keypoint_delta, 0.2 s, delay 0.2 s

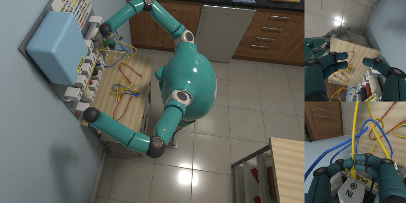R -270 972 1009, -1 87 50, -6 50 -87, 0, tips 0 -11 130, 12 5 131, -12 5 130. L -264 978 385, -2 98 17, -99 0 -10, 30, tips 0 25 129, 12 -23 130, -12 -23 131. Base. Camera 2109, 0 88 48, 100 0 0

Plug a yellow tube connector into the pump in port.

R511481488t500508495i500494496m500495497 L507509532513505490520497500t500500501i500500500m500500500 B500500500
